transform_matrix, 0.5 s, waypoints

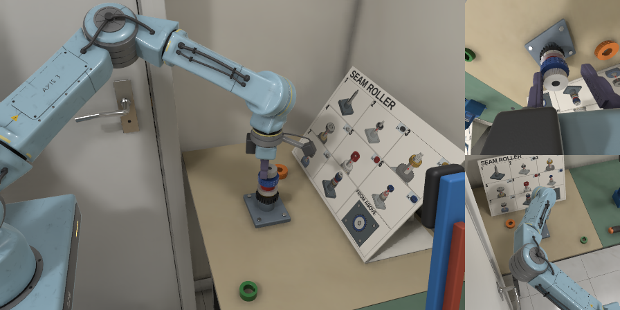R 612 110 136, -2 -1 -100, 32 95 -1, 55. Base. Camera 384 -504 668, 20 78 -60, 97 -24 0
matrix: -0.948 0.319 -0.019 0.612 0.319 0.948 -0.007 0.110 0.015 -0.013 -1.000 0.136; gripper: 0.055
base: 0.000 0.000 0.000

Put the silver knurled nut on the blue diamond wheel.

matrix: -0.927 0.376 -0.017 0.612 0.376 0.927 0.001 0.111 0.016 -0.006 -1.000 0.136; gripper: 0.072
